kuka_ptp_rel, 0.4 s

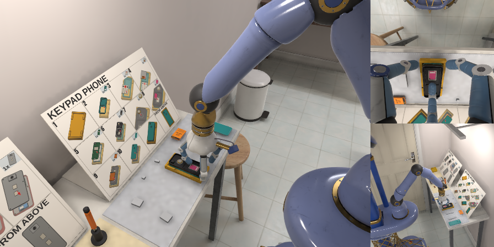R joints 3 34 8 114 -8 33 -51, 481 28 841, 0 0 -100, 48 88 0, 60, tips 0 -38 139, 33 19 140, -32 19 140. Torso joints 524. Base. Camera 264 512 1467, 37 -66 -65, -88 -48 -1

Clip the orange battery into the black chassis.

PTP_REL {A1 0.14, A2 0.42, A3 0.17, A4 -1.82, A5 -0.28, A6 1.67, A7 -0.71}
GRIP(60.0)
